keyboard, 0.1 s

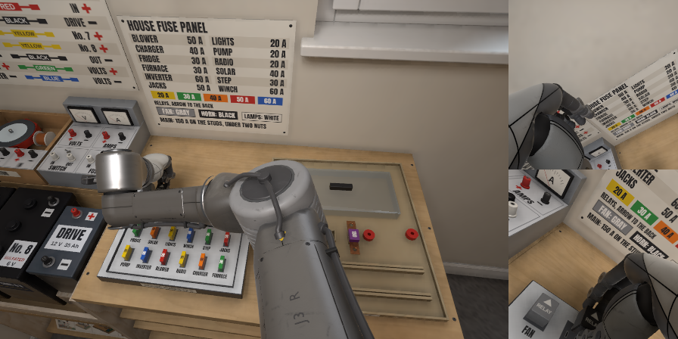R -262 623 474, 1 100 2, 13 -2 99, 23, tips 15 31 134, 25 70 136, 7 70 136, -11 47 60. L -249 92 437, 0 100 0, -2 0 -100, 104, tips 9 10 133, 25 -112 135, 7 -113 135, -11 -113 131. Base. Camera 711, -2 76 65, 100 3 0

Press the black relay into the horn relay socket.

R> f4 x15
